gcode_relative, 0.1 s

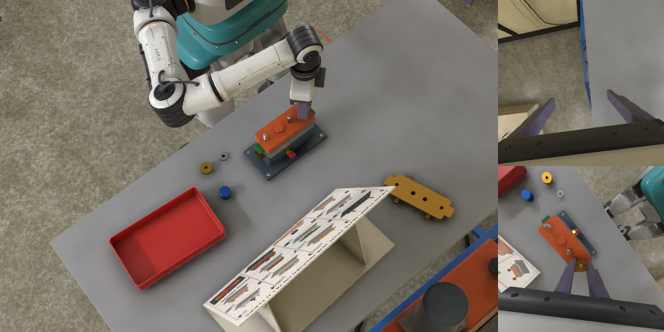R 439 -117 1040, 0 0 -100, -64 77 0, 27. L 494 453 1058, 0 0 -100, 0 -100 0, 128. Base. Camera 1082 -727 2562, -36 24 -90, 65 76 -6

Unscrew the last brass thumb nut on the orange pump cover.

T1 G91 G1 X1.0 Y-0.1 Z0.0 A0.0 B0.0 C0.4 S0.8
